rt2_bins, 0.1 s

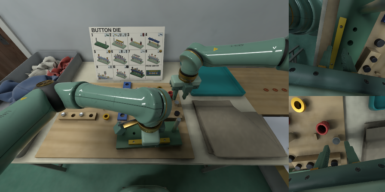R 515 -168 82, 0 0 -100, 10 -100 0, 38. L 321 -15 81, 0 0 -100, 100 5 0, 26. Base. Head 0 50. Camera 173 0 498, 64 0 -77, 0 -100 0

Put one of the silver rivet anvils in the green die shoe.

0 128 128 128 128 128 128 167 133 141 143 128 128 128 181 128 128 128 128 128
